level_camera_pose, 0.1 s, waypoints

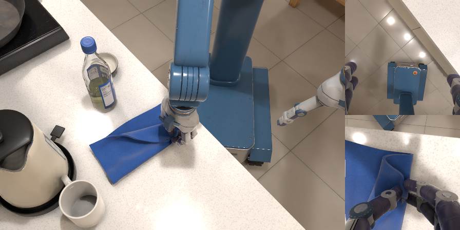R 21 731 376, -8 100 6, 75 10 -65, 0, tips 0 -7 146, 12 10 147, -12 10 147. L 309 577 321, 0 100 0, -100 0 8, 126, tips 0 75 145, 12 -74 147, -12 -74 147. Camera 765, 2 86 50, 100 -2 0
R505683344492600506575510435000t500500500i500500500m500500500 L577644330500600500400500508126t500500500i500500500m500500500

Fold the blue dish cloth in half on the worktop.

R505683344494600505575508434000t500503499i500492499m500493499
